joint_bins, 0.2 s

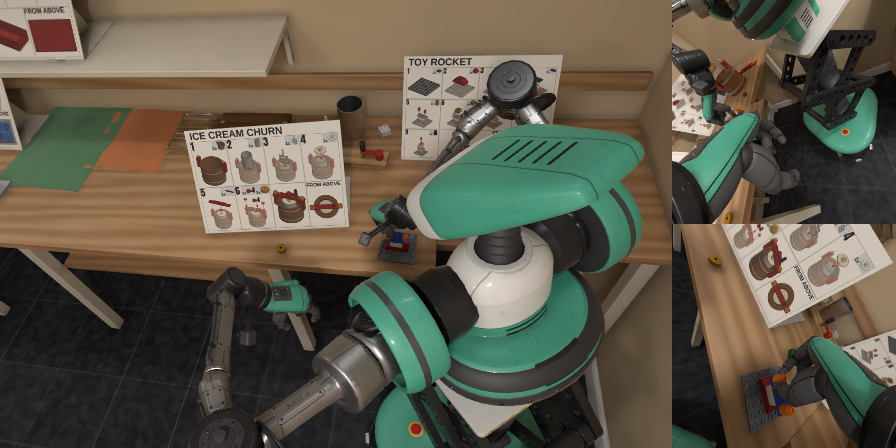R joints 119 16 -116 124 61 -80 111, 395 11 74, -3 -12 -99, 100 2 -3, 2, tips 16 35 124, 16 60 125, 7 45 63, -10 43 56, -22 42 51. L joints 60 110 -61 129 133 -74 -94, 275 316 121, 0 0 -100, 26 97 0, 29, tips 15 -16 124, 15 -77 125, 6 -43 74, -10 -40 66, -22 -39 59. Torso joints 205. Base. Camera -219 371 1076, 57 -21 -79, -49 -86 -12

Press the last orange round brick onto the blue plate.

128 129 128 128 128 128 127 0 128 128 128 128 128 128 128 128 128 128 128 128 128 128 128 128 128 128 128 128 128 128 79 128 128 128 128 128 128 128 128 128 128 128 128 128 128 128 128 128 128 128
